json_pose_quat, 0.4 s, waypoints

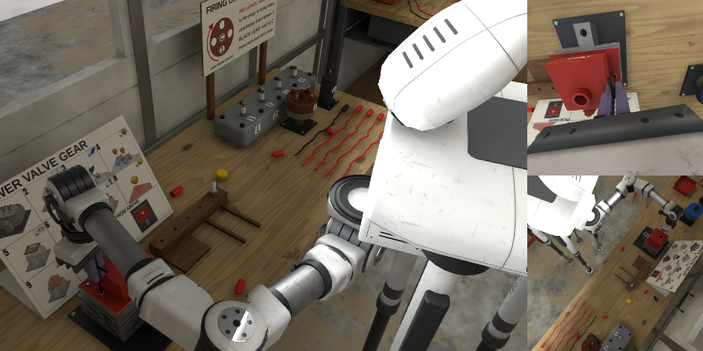R 709 185 187, 0 0 -100, 16 99 0, 4. Base. Camera 256 667 957, 20 -74 -64, -95 -30 5
{"arm": {"position": [0.709, 0.185, 0.187], "rotation": [0.000, 0.080, 0.997, -0.002], "gripper": 0.004}, "base": [0.000, 0.000, 0.000]}

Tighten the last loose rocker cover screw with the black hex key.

{"arm": {"position": [0.709, 0.185, 0.186], "rotation": [0.001, 0.095, 0.996, -0.002], "gripper": 0.000}}
